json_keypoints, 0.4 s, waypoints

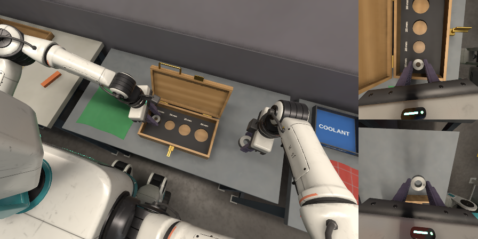R 380 -468 112, 0 0 -100, -99 12 0, 52. L 382 -94 49, 5 -24 -97, -98 -18 -1, 37. Base. Camera 163 -284 725, 34 13 -93, 32 -95 -1
{"right": {"points": [379.9, -468.4, 232.3, 415.4, -472.7, 112.2, 344.4, -464.2, 112.3]}, "left": {"points": [375.8, -65.4, 165.2, 353.5, -99.0, 48.5, 410.1, -88.9, 49.0]}, "base": [0.0, 0.0, 0.000]}

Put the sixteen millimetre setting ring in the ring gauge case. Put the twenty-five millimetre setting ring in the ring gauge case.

{"right": {"points": [379.8, -468.2, 233.3, 409.6, -471.9, 113.3, 350.0, -464.7, 113.3]}, "left": {"points": [375.3, -64.6, 159.1, 358.7, -97.2, 42.5, 404.0, -89.1, 42.9]}, "base": [-0.1, 0.0, 0.000]}
